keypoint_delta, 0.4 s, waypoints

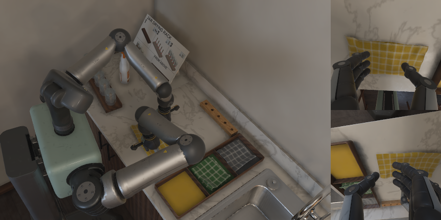R 43 1282 829, 16 98 13, -54 -2 84, 29, tips 0 -24 145, 23 23 147, 0 23 146, -23 23 147. L 78 1318 983, -2 100 2, 54 3 -84, 73, tips 0 46 145, 23 -45 147, 0 -45 147, -23 -45 147. Base. Camera 2320, 6 76 64, 100 -8 0

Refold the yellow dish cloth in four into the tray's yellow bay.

R500500502497500503502501495t500500500i500500500m500500500r500500500 L501578501502499495497499503t500500500i500500500m500500500r500500500 B500500500
